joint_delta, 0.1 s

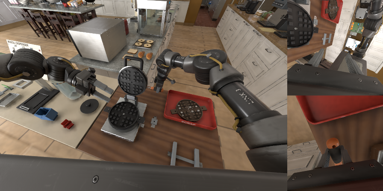R joints 90 -1 -118 48 -65 21 69, 648 -83 901, 1 7 -100, -97 25 1, 33. L joints 103 66 -103 128 -28 40 -19, 372 168 1151, -24 -87 -44, -11 -42 90, 70. Torso joints 781. Base. Camera 126 5 1470, 62 3 -78, 6 -100 0

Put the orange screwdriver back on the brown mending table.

R464442462392519536474468 L500499500501501498501500 B500500500
